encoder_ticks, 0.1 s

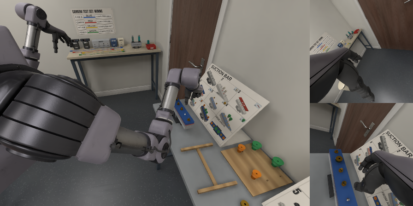R joints 28 13 95 8 -86 11, 606 -364 150, 1 3 -100, 98 -19 0, 38, tips 15 21 124, 23 73 125, 5 73 125, -11 40 66, -27 38 59. L joints 48 28 98 29 -108 4, 592 425 346, 0 0 -100, -100 0 0, 96, tips 15 12 123, 26 -105 124, 5 -106 125, -16 -106 122, -40 -102 103. Torso joints 516. Base. Camera -51 -409 623, 74 27 -62, 35 -94 1
2367,2199,3125,2140,1073,2178,38,15,21,124,23,73,125,5,73,125,-11,40,66,-27,38,59,2599,2366,3164,2378,814,2094,96,15,12,123,26,-105,124,5,-106,125,-16,-106,122,-40,-102,103,516,0,0,2048

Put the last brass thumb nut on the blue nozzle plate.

2333,2294,3154,2302,1090,2115,38,14,21,124,23,73,126,5,73,125,-11,40,65,-27,38,59,2599,2365,3163,2377,814,2093,96,15,12,123,26,-105,124,5,-106,125,-16,-106,122,-40,-102,103,516,0,0,2048
